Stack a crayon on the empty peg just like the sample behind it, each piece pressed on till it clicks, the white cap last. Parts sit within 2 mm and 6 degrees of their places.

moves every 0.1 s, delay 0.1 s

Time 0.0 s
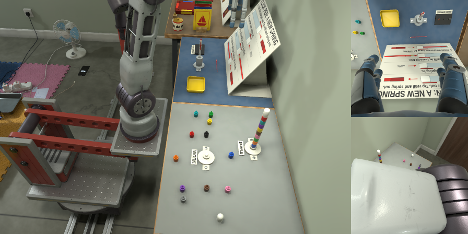C547 R559621498500600500509500600126t518426647i518574647m482574647r482426647e480571449

hold
R500501497t500504500i500496500m500496500r500504500
R499503491t500507500i500493500m500493500r500507500
R499506481t500510500i500490500m500490500r500510500
R499509470t500510500i500490500m500490500r500510500
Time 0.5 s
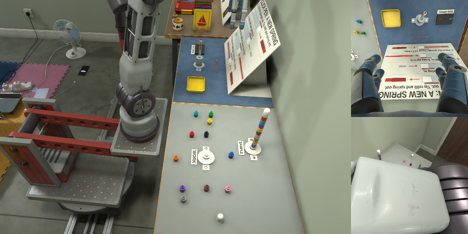C547 R559622496500600500509500600120t518432647i518568647m482568647r482432647e479571448

R499513460500499500500t500508500i500490500m500490500r500510500
R497517453500498500500t500506500i500490500m500490500r500510500
R497518450500498500500t500505500i500489500m500489500r500511500
R496516451499498500500t500506500i500489500m500489500r500511500
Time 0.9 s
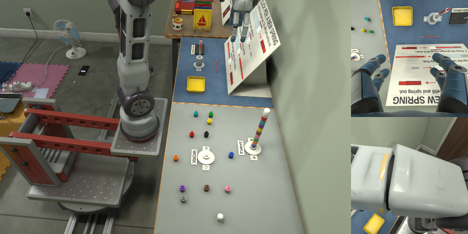C547 R558628478500600501507499600097t518442647i518555647m482555647r482445647e472569442

R497516452499498500500t500507500i500489500m500489500r500511500
R497517451499498500500t500508500i500489500m500489500r500511500
R497518450499498500500t500508500i500489500m500489500r500511500
R497517450499498500500t500508500i500489500m500489500r500511500
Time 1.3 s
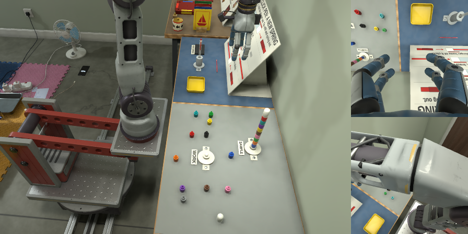C547 R557636456500600500504500600075t518451647i518542647m482542647r482458647e466569437

R497517450499498500500t500508500i500488500m500488500r500511500
R497516451499498499500t500508500i500488500m500488500r500512500
R496516451499497499500t500509500i500494500m500494500r500507500
R497517451499497500500t500510500i500494500m500494500r500506500
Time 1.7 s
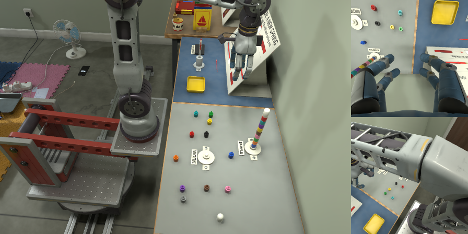C547 R556643434500600500501500600051t518461647i518528647m482528647r482471647e462568436

R498518451t500511500r500504500
R498517451499498500500t500506500
R497517451499498500500t500506500
R497518451499498500500t500503499i500495499m500495499r500504499
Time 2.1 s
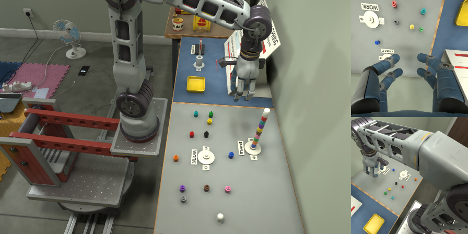C547 R555650413500600500497500600036t518472647i518524647m482524647r482476647e464568435

R497518451499498500500t500508498i500489497m500489497r500510497
R497517451499498500500t500502500i500500499m500500499r500500499
R498518453499498500500i500503501m500503501r500497501
R499520456499498500500
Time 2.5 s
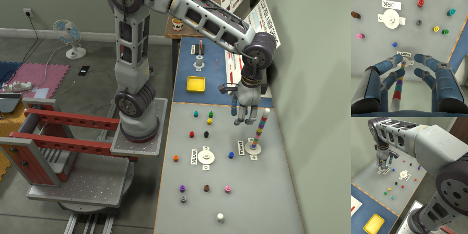C547 R553658392500600500494500600025t518478646i518519645m482519645r482481645e470569431

R499526466499498500500i500503501m500503501
R499534481r500499500
R500535492
R500530498
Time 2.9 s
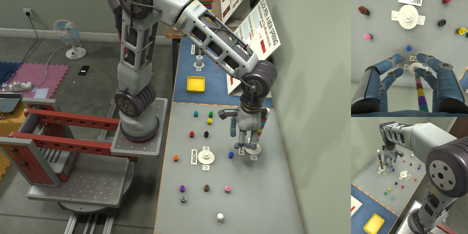C547 R553671379500600500492500600031t518477647i518523647m482523647r482477647e478571425

R500521500
R500514500
R500507500
hold
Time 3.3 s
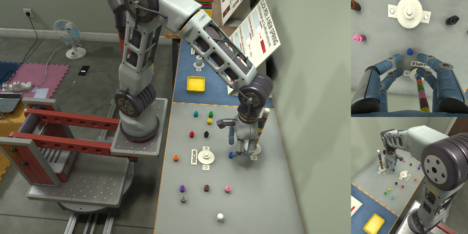C547 R553679379500600500492500600031t518477647i518524647m482524647r482477647e482572422

hold
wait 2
R500504500
R500508500
R501514500
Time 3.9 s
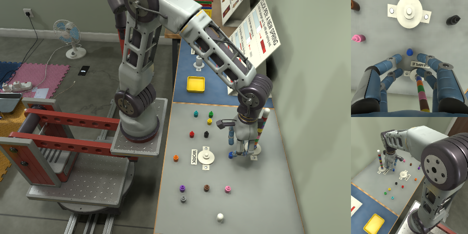C547 R553680379500600500492500600031t518477647i518524647m482524647r482477647e482572422

R501518500t500502500i500497500m500497500r500502500
R501518500t500506500i500494500m500494500r500505500
R500514500t500509500i500491500m500491500r500509500
R500510500t500506500i500494500m500494500r500511500
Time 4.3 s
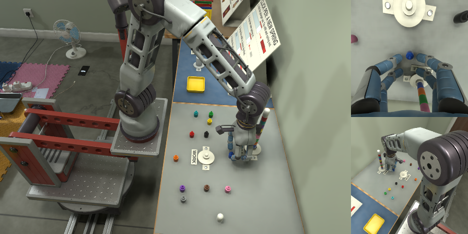C547 R553687379500600500492500600026t518479647i518521647m482521647r482478647e486573420

R500506500t500506500i500494500m500494500r500505500
Rt500501499i500498499m500497499
Rt500504498i500493497m500494498r500504498
R500501499t500507497i500488495m500491496r500509496
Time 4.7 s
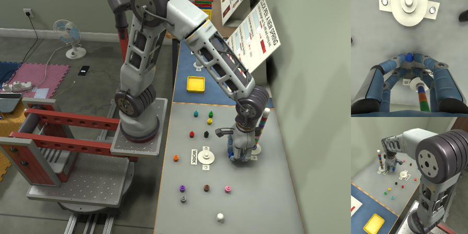C547 R553690379500600500492500600015t518485647i518516647m482514647r482486647e487573420

Rt500510496i500486494m500488495r500512494
Ri500487495r500509496
Ri500487495
R500497500
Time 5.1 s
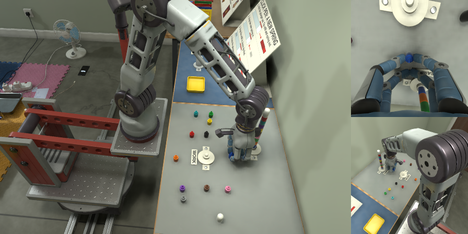C547 R553690379500600500492500600012t518486646i518514646m482506643r482494643e487573419

R501491500
R494483500
R480477499
R468477497
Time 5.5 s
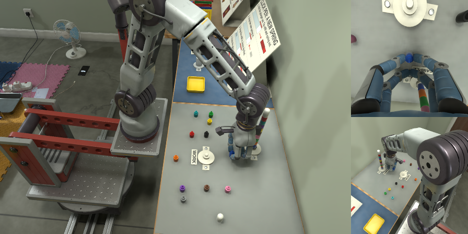C547 R552686379500600500492500600012t518486646i518514646m482506643r482494643e485572421

R460483497
R461491498
R467498499
R478504499
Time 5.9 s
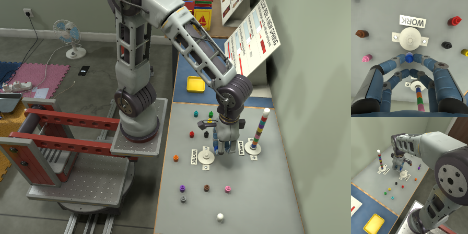C547 R537679378501600500492500600012t518486646i518514646m482506643r482494643e471569427

R490508500
R498508500
hold
hold
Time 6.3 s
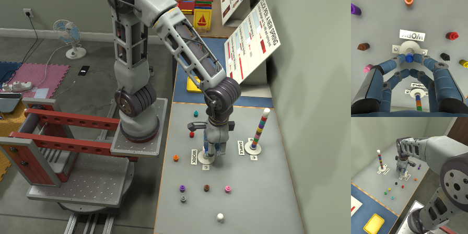C547 R531681377500600500492500600012t518486646i518514646m482506643r482494643e469569429

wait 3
R500501500
R500503500
R499505500
R499506500
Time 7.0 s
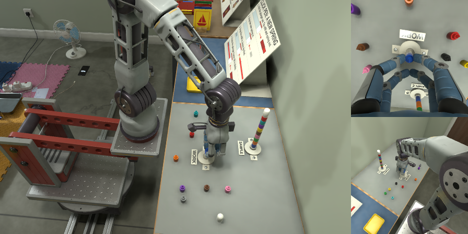C547 R531682377500600500492500600012t518486646i518514646m482506643r482494643e469569428

R500505500
R500505500
R500505501
R500506501
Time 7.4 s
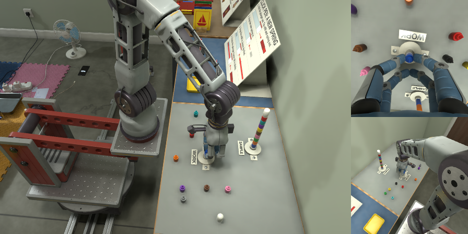C547 R531684377500600500492500600012t518486646i518514646m482506643r482494643e470569428

R500506500
R500505500
R500500500
hold
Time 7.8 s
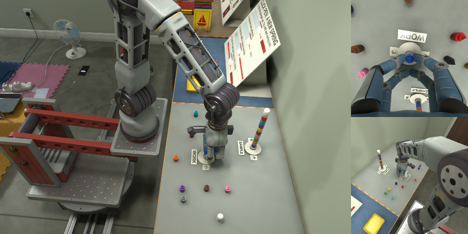C547 R531686378500600500492500600012t518487646i518514646m482506643r482494643e471569427

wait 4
Rt500508497i500488496m500496498r500505498
R500500500t500504499i500495498m500498499r500502499
Rt500499500i500500501m500501500r500499500
R500499500i500501500
R500496500m500501500r500499500
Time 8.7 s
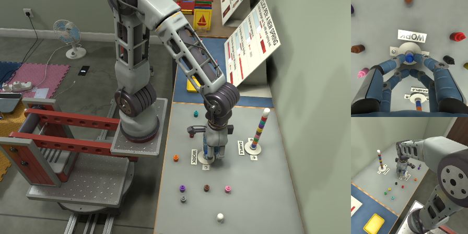C547 R531686378500600500492500600014t518485646i518516647m482507644r482493644e470569427

R498491500t500499500i500501499m500501500r500499500
R488486499t500498500i500502500m500502500r500498500
R477483498t500494500i500505500m500507501r500493501
R466484497t500493500i500507500m500512502r500488502
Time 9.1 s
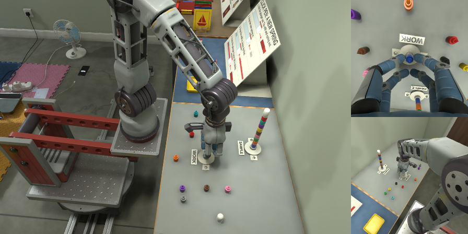C547 R527681377500600500492500600018t518483646i518517646m482509644r482491644e467569429

R460487497i500505500m500512502r500488502
R460491498m500509502r500491502
R464496498
R472503498m500503501r500497501
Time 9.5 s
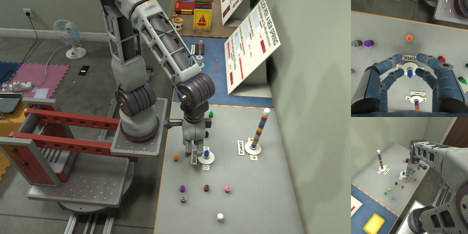C547 R511676376501600500492500600030t518477646i518523646m482521646r482479646e457568439

R481509499
R490511499
R497509499
hold
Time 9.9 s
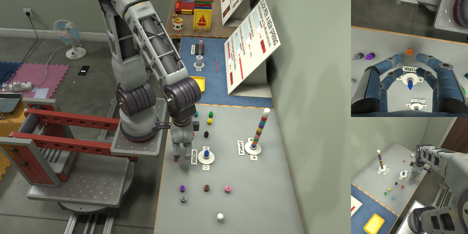C547 R504680376500600500492500600030t518477646i518523646m482523647r482477647e455569442

hold
hold
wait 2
R500504500
R500508500
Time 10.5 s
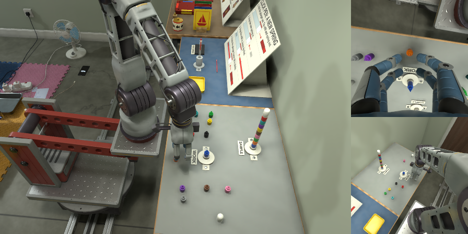C547 R504680376500600500492500600030t518477646i518523646m482523647r482477647e456569441

R500514500
R501518500t500501500i500499500m500498500r500502500
R501517500t500505500i500495500m500495500r500505500
R500514500t500508500i500492500m500491500r500508500
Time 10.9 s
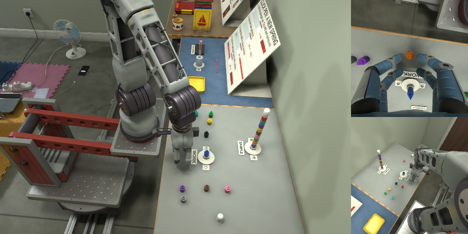C547 R504687376500600500492500600029t518477646i518522646m482522647r482478647e458568438

R500510501t500510500i500489500m500490500r500510500
R500506501t500504500i500495500m500495500r500505500
Rt500502500m500495500r500505500
Rt500503499i500495498m500496498r500503498
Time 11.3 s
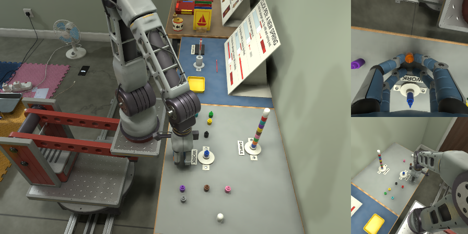C547 R504690376500600500492500600014t518485647i518515647m482513647r482486647e460568435

Rt500506497i500490496m500492496r500508496
Rt500509496i500486494m500489495r500511495
hold
R500495499t500509497
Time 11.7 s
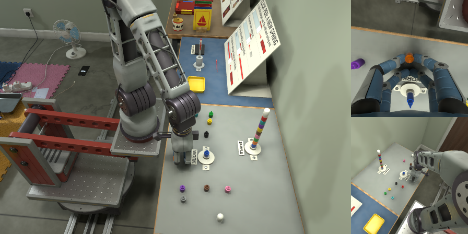C547 R504690376500600500492500600012t518486646i518514646m482506644r482493643e460568435

R502488499500499500500
R510480501500496500500
R519475502500493500500
R531475502500489500500
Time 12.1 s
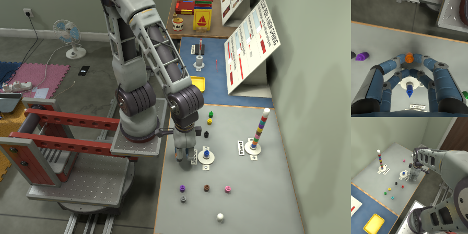C547 R507684376500600499488501599012t518486646i518514646m482506644r482494644e459568437

R540479503501487500500
R540484504501488500500
R535488505500491500500
R528494504500495500500
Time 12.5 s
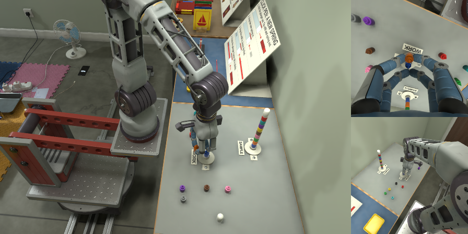C547 R523675377499600500471500596012t518486646i518514646m482506644r482494644e461568435

R522499502500498499500
R512504501
R504506501
hold
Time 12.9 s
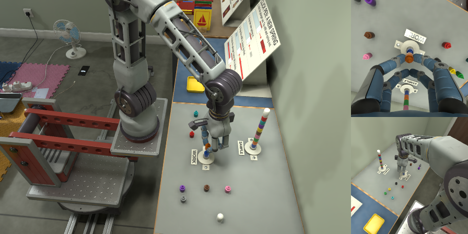C547 R531675378500600499468500595012t518486646i518514646m482506644r482494644e466569431

hold
hold
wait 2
R500503500
R500506501
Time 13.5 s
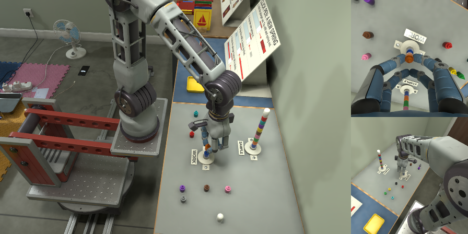C547 R531676379500600499468501595012t518486646i518514646m482506644r482494644e466569431

R500508501
R500508500
R499508500
R499507500
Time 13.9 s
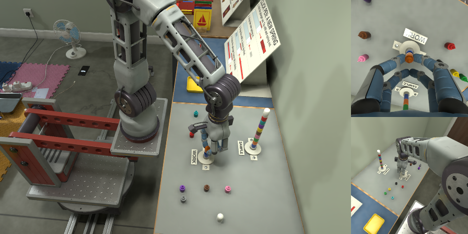C547 R531680379500600500468500595012t518486646i518514646m482506644r482494644e467569430

R500506500
R500505500
R500504500
hold
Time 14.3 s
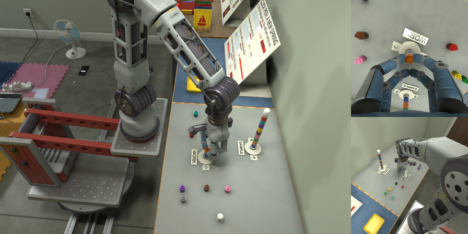C547 R531682379500600499468501595012t518486646i518514646m482506644r482494644e468569429

R500503500
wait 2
R499502500t500507497i500490497m500496498r500504498
Rt500502499i500497499m500499499r500501499
Rt500499500i500501500m500501500r500499500
R500501500
R500495500t500499500m500501500r500499500
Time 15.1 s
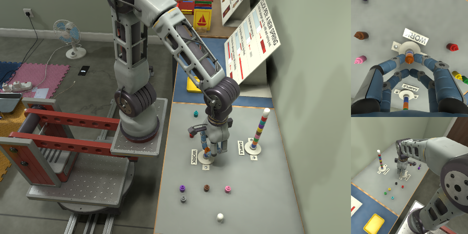C547 R531682379500600499468501595014t518486646i518515646m482507644r482493644e468569429

R501488501501499500500t500499500i500501500m500501500r500499500
R505482509500495500500t500497500i500503500m500503500r500497500
R511480519500490500500t500493500i500507500m500510501r500491501
R517485532500486500500t500493500i500507500m500513502r500488502
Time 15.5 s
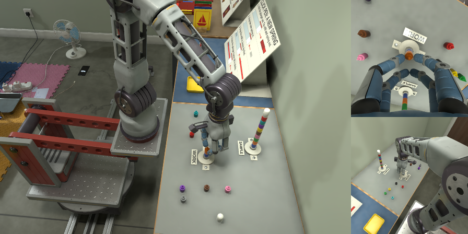C547 R531678380500600500466500594017t518483646i518517646m482508644r482491644e466569431

R520493541500483500500i500504500m500512502r500489502
R519497548500482500500r500492502
R515499551501483500500m500504501
R509501554501489500500
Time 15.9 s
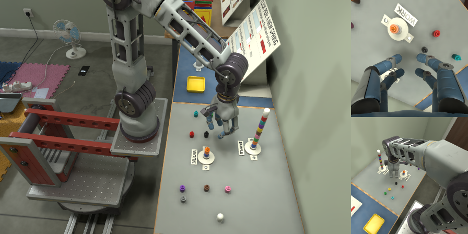C547 R539673397500600499444501583030t518477646i518523646m482521646r482479646e463568434

R503503555
R497504551501499500500
R494505544
R494509533m500501500
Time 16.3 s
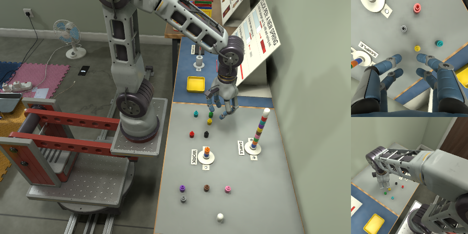C547 R541674420500600499436501577030t518476646i518523646m482523646r482477646e458568436

R495514522
R497513511
R499510504
R500505501
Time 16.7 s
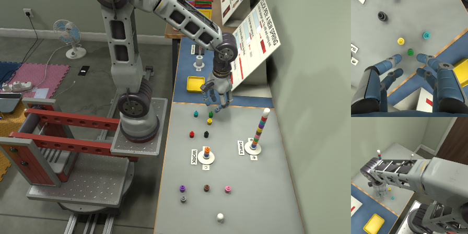C547 R539679430500600499436500577030t518476646i518523646m482524646r482477646e458568436

hold
hold
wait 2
R500504500
R500508500
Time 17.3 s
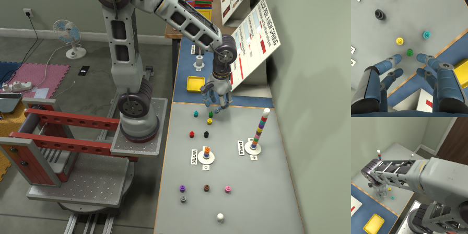C547 R539680431500600500436500577030t518476646i518523646m482524646r482477646e458568436

R500514500
R500518501t500501500i500499500m500499500r500501500
R501517501t500505500i500496500m500495500r500505500
R501514501t500508500i500492500m500492500r500508500
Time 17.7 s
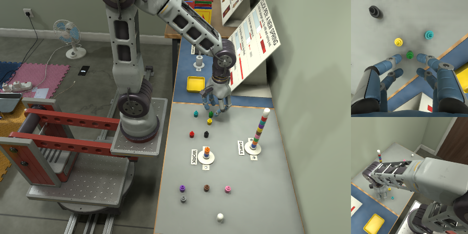C547 R539686431500600500436500577030t518477646i518523646m482524646r482477646e462568436

R500509501t500510500i500490500m500489500r500511500
R500505501t500502499i500497499m500497499r500503499
R500502500t500505498i500492497m500492497r500508497
Rt500508496i500488495m500489495r500511495
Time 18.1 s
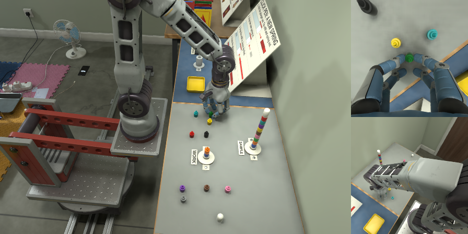C547 R539690431500600500436500577015t518485646i518516646m482514646r482486646e465569436

Rr500511496
hold
R500499500t500508498
R500494500
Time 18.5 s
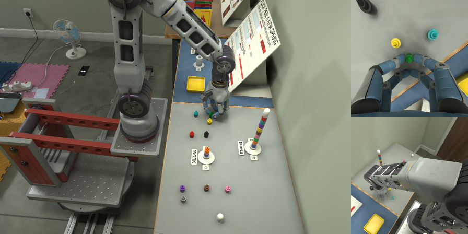C547 R539690431500600500436500577012t518486645i518514645m482507643r482494643e465569436

R499487499
R498477493500504500500
R497470484500508500500
R494473469500513500500
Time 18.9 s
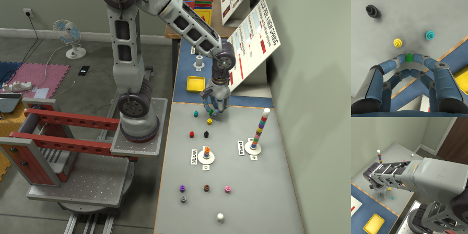C547 R539684430500600500438500578012t518486646i518514645m482507643r482494643e461568436

R493480455500516500500
R492485448500518500500
R492486447499518500500
R491487447499518501500
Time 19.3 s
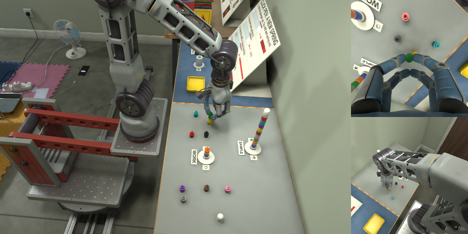C547 R536675413500600501457499590012t518486646i518514645m482507643r482494643e456568437

R491487448499518501500
R492489450499517500500
R493492454499514500500
R495498462499509501500
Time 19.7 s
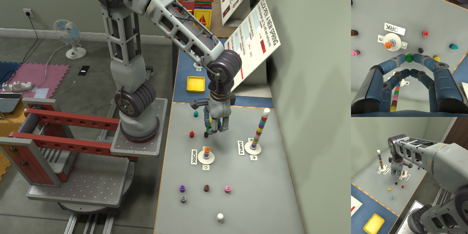C547 R532669390501600501482499598012t518486646i518514645m482507643r482494643e459568437

R497504472
R499508485
R500508495
R500505500
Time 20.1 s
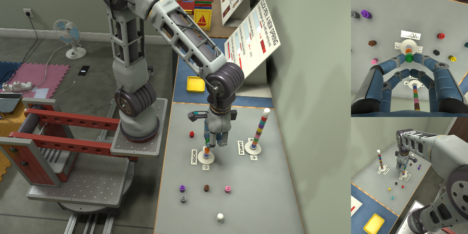C547 R531670378500600500490500600012t518486646i518514645m482507643r482494643e464569432

R500502501
hold
hold
hold
R500504500
